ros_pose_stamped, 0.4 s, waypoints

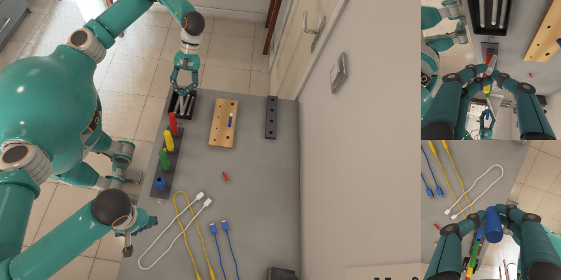R 439 -337 193, 0 0 -100, -94 -34 0, 16, tips 0 -16 145, 12 15 146, -12 18 146. L 459 148 182, -12 -46 -88, 99 -5 -11, 0, tips 0 8 145, 12 -14 147, -12 -2 144. Base. Camera 639 -433 948, -6 46 -89, 99 15 2
right_pose: {position: {x: 0.4386, y: -0.3370, z: 0.1926}, orientation: {x: -0.818, y: 0.576, z: 0.001, w: 0.001}}
right_gripper: {position: 0.0155}
right_thumb: {thumb_x: 0.0000, thumb_y: -0.0163, thumb_z: 0.1447}
right_index: {index_x: 0.0115, index_y: 0.0150, index_z: 0.1458}
right_middle: {middle_x: -0.0115, middle_y: 0.0177, middle_z: 0.1459}
left_pose: {position: {x: 0.4586, y: 0.1477, z: 0.1816}, orientation: {x: 0.694, y: 0.676, z: -0.213, w: 0.127}}
left_gripper: {position: 0.0000}
left_thumb: {thumb_x: 0.0000, thumb_y: 0.0079, thumb_z: 0.1446}
left_index: {index_x: 0.0115, index_y: -0.0139, index_z: 0.1466}
left_middle: {middle_x: -0.0115, middle_y: -0.0019, middle_z: 0.1440}
base: {forward: 0.0000, left: 0.0000, turn_left: 0.000}

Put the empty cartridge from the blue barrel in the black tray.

right_pose: {position: {x: 0.4390, y: -0.3370, z: 0.1923}, orientation: {x: -0.820, y: 0.572, z: 0.000, w: 0.000}}
right_gripper: {position: 0.0005}
right_thumb: {thumb_x: 0.0000, thumb_y: -0.0013, thumb_z: 0.1387}
right_index: {index_x: 0.0115, index_y: 0.0079, index_z: 0.1438}
right_middle: {middle_x: -0.0115, middle_y: -0.0001, middle_z: 0.1381}
left_pose: {position: {x: 0.4355, y: 0.2231, z: 0.1253}, orientation: {x: 0.647, y: 0.612, z: -0.359, w: 0.279}}
left_thumb: {thumb_x: 0.0000, thumb_y: 0.0008, thumb_z: 0.1416}
left_index: {index_x: 0.0115, index_y: -0.0030, index_z: 0.1426}
left_middle: {middle_x: -0.0115, middle_y: 0.0002, middle_z: 0.1431}
base: {forward: 0.0000, left: 0.0001, turn_left: 0.000}
